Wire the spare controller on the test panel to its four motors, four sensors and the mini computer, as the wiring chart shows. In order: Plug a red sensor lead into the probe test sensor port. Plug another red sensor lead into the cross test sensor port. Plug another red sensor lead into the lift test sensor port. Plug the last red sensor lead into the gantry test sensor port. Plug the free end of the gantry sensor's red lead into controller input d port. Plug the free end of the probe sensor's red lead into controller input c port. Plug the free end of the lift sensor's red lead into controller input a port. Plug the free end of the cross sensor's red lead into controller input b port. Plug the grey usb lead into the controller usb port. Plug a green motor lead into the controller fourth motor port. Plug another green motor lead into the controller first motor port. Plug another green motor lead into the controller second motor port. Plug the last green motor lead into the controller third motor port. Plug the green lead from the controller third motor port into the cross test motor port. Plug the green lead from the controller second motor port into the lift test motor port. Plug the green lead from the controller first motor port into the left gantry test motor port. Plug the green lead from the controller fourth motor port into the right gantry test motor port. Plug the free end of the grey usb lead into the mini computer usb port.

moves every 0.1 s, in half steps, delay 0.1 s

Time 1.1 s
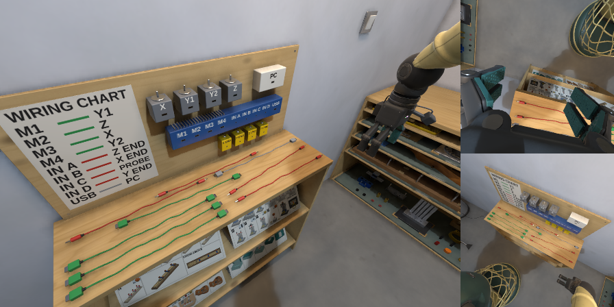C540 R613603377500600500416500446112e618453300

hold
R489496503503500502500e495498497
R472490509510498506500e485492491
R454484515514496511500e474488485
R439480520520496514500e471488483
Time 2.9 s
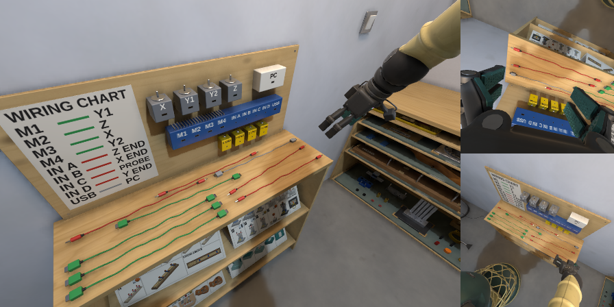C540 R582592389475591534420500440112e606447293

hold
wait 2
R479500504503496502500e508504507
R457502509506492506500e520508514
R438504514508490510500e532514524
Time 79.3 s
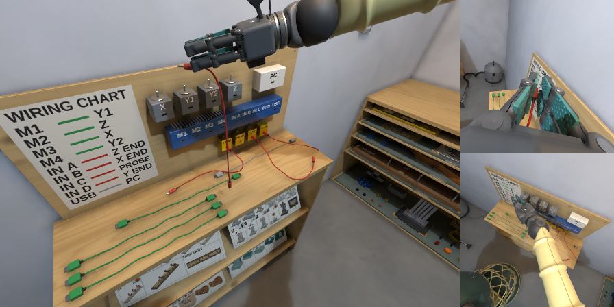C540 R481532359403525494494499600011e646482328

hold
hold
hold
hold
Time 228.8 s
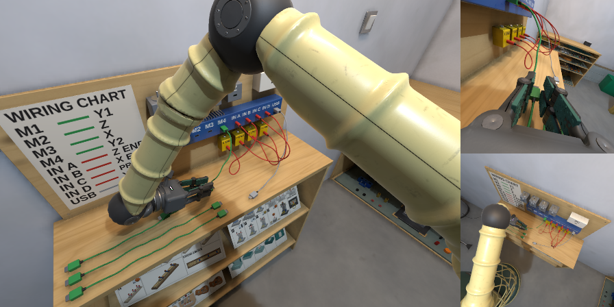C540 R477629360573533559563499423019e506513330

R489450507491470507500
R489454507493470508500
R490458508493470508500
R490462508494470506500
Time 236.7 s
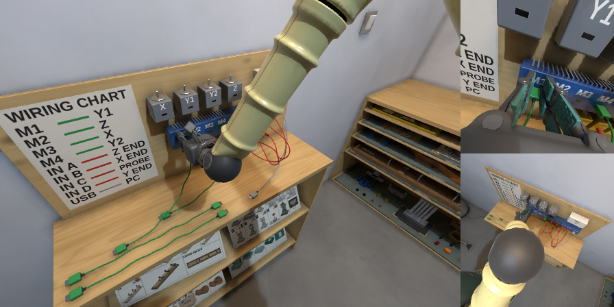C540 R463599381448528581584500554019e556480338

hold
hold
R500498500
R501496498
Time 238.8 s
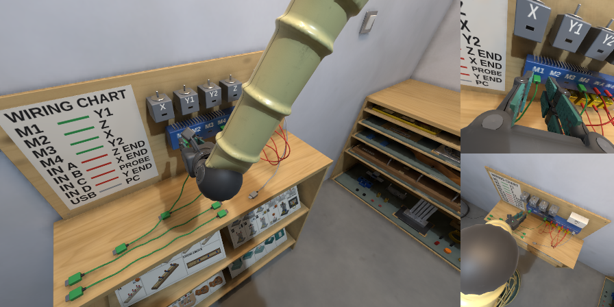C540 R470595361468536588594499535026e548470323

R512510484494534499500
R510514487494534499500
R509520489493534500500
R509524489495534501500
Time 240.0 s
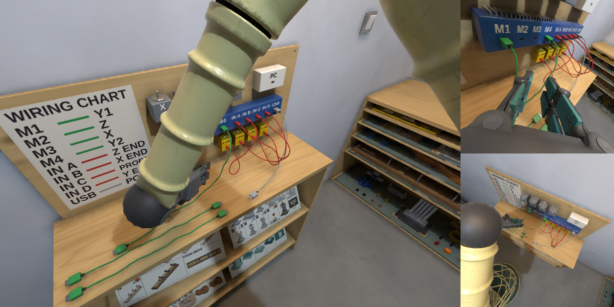C540 R476610354532547582594499465026e524486324

R516530484505532496500
R518532481508532495500
R518534481508532495500
R519538483506532494500
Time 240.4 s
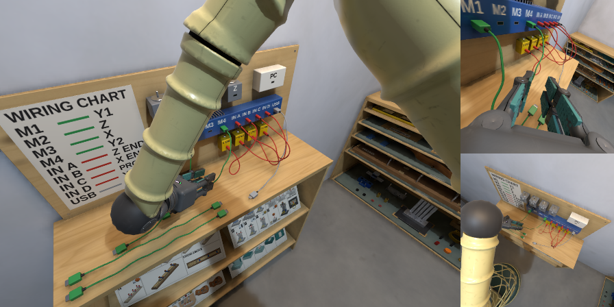C540 R480617351552542574582498443026e515495324

R520544486506532494500
R516548489508532495500
R511556497509530493500
R505560503507526492500
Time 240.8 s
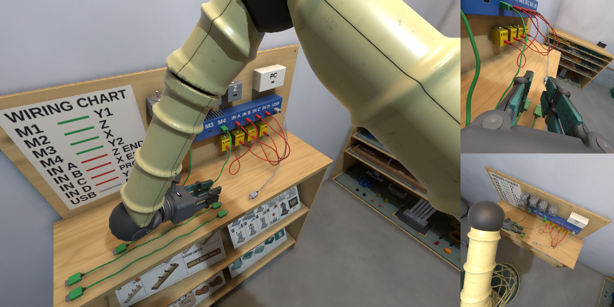C540 R483627348570536561566499425026e506508326

R500556512506520494500
R496546514506512494500
R497526510
hold
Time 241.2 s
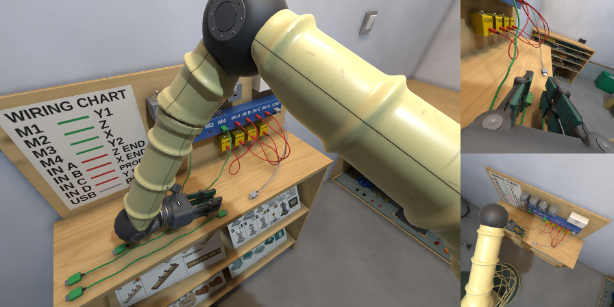C540 R483639350580530552555499417026e501519328

hold
hold
R500502504500502500500
R500506507
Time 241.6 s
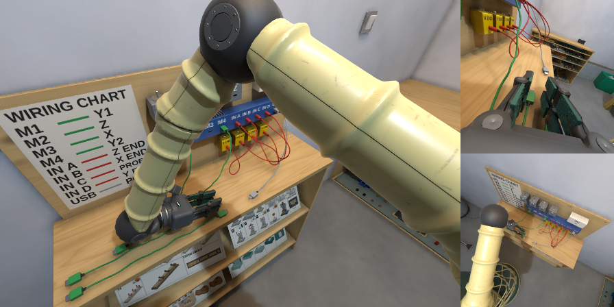C540 R483639351580530552555499417026e501519328

R502508508500502500500
R501510505502502501500
R499514502
R498516499
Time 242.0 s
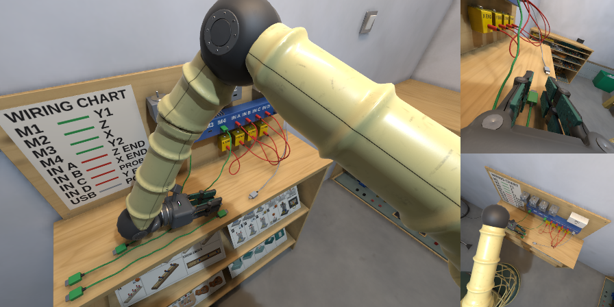C540 R483641352580530551554500416026e500522329

R498512499
R500506500
hold
hold
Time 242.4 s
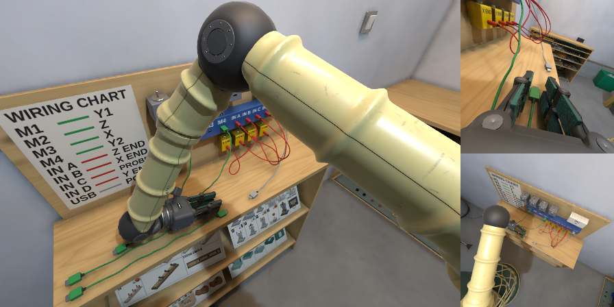C540 R483643352580530551554500416026e500523329

hold
R500500500500500500474
hold
hold
hold
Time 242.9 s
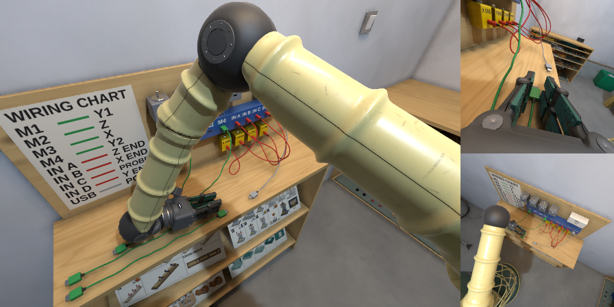C540 R483643352580530551554500416019e500523329

hold
hold
R502478497
R503454495500498500500e517462499
R504440498497492501500
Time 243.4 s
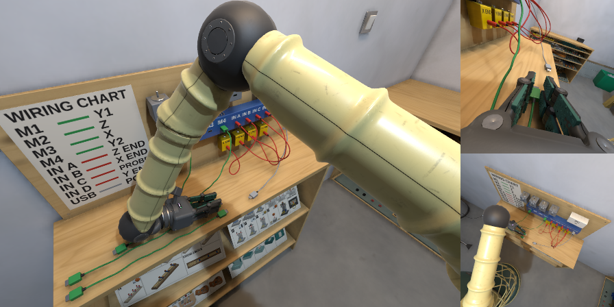C540 R484640352580530552554500416019e501519329

R508438502495484504500
R513442513494476506500
R521444519491472507500
R527452525491472507500
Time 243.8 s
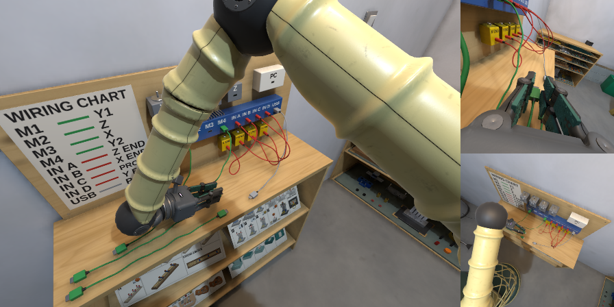C540 R486627353571535562566499425019e511503328

R528456528491470507500
R522460525493470508500
R518462520494470506500
R517464519499468502500
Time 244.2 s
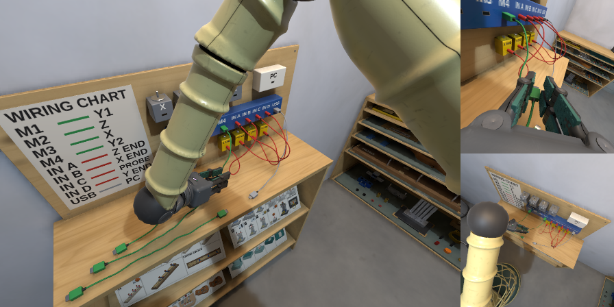C540 R492617359551542575583499444019e524489328

R512466519502468501500
R508466521503468499500e545462494
R507468523503468499500
R506470525503468499500
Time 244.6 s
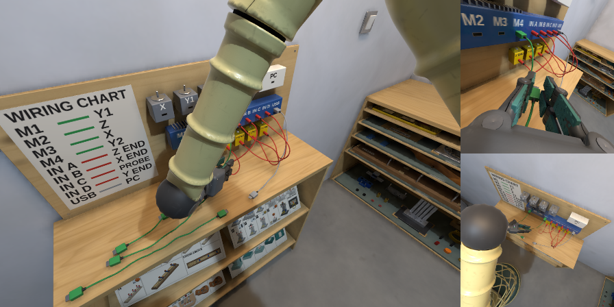C540 R494610363534541585593499463019e534481326

R505472524503468499500
R501474522503468499500
R500476523504468500500
R497480524504468500500
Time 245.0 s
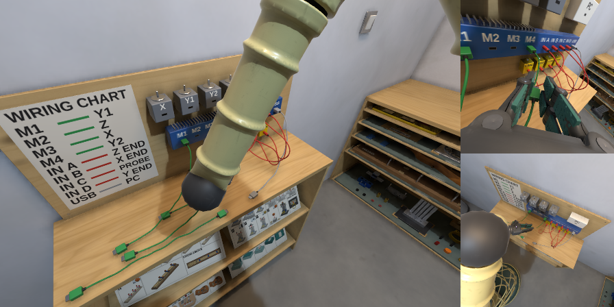C540 R494604369510539592599499490019e543474325

R496484523503468499500
R491486520503466499500
R486490520504468500500e535490507
R480494518504468500500e531496511
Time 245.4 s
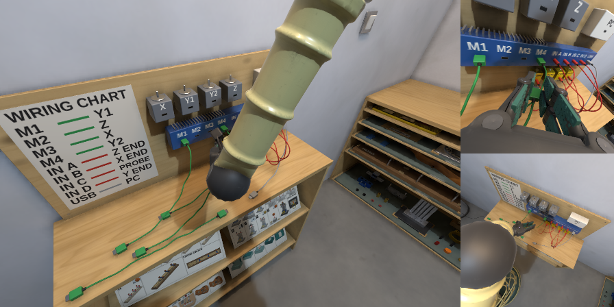C540 R493601374490537592599499511019e552471326

R475494518504468500500
R470494515503468502500e553514541
R466496515505466503500e566526558
R460496516505466503500e553526548
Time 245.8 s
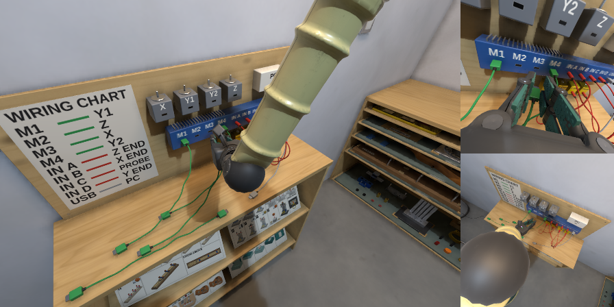C540 R486600378465533588593499538019e562474334

R457498514505468503500e534520532
R463498508503474502500
R474498505502482501500
hold
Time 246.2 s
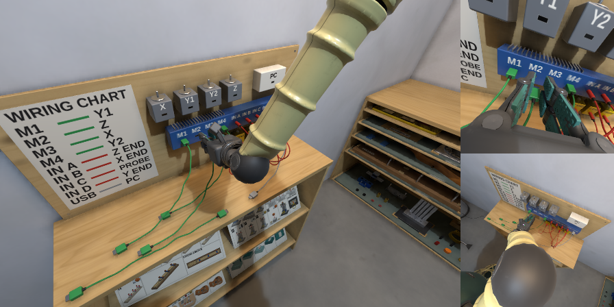C540 R479599380448531580584498555019e568477339

hold
hold
R495500504502500501500
R492500509
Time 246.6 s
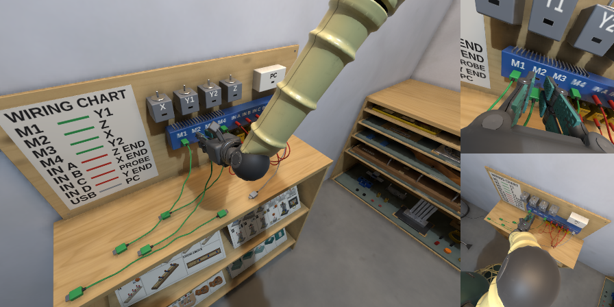C540 R478599380448530580583499555019e568478339

R490500513
R487498513499500502500
R487498513
R488500512e493504500
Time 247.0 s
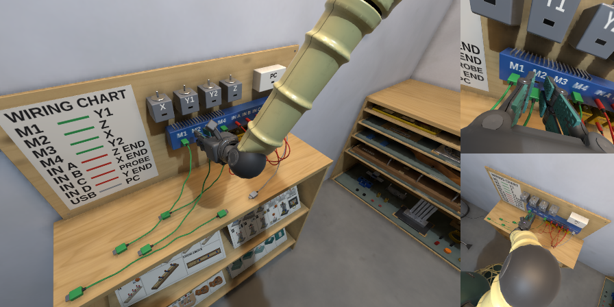C540 R476599383447530580583499555019e568479340

R489500510502500501500e491502499
R494498506e495502501
R498500503e499502502
hold
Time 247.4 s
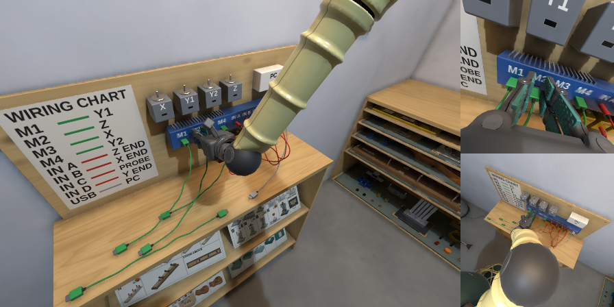C540 R474599385447529580583499555019e567479340

hold
hold
R501498498
R504498498499502502500
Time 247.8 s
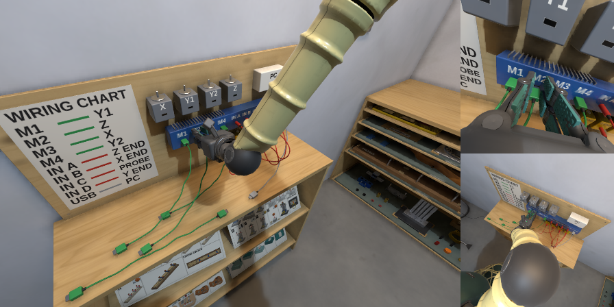C540 R474599385447529580583499555019e567479340

hold
hold
R498498499
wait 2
R499500502
R498500503
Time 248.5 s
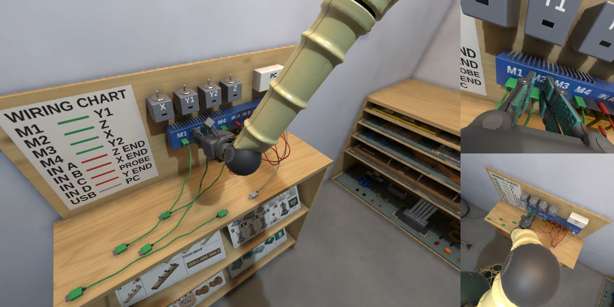C540 R475599385448529580584500554019e567479340

R496500502
R496500502
R495498504
R497498505
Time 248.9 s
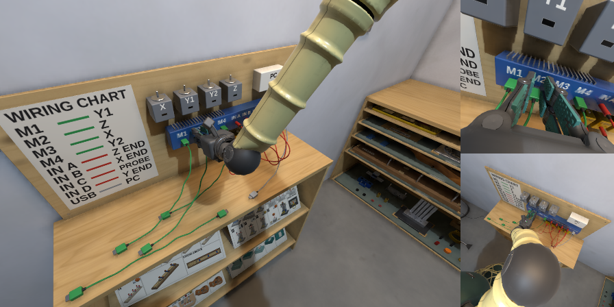C540 R474599386448529580584500554019e567480341

R496498507
hold
R495500504
hold
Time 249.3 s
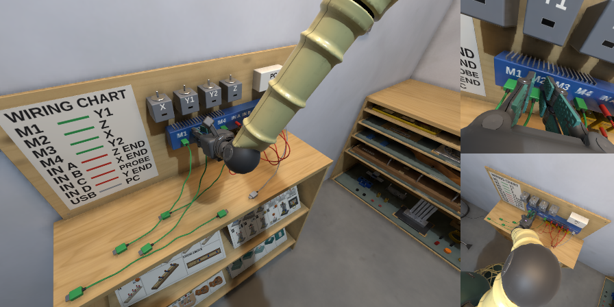C540 R474599386448530580584500555019e567480341

hold
R494498506
R493498508
R492498509
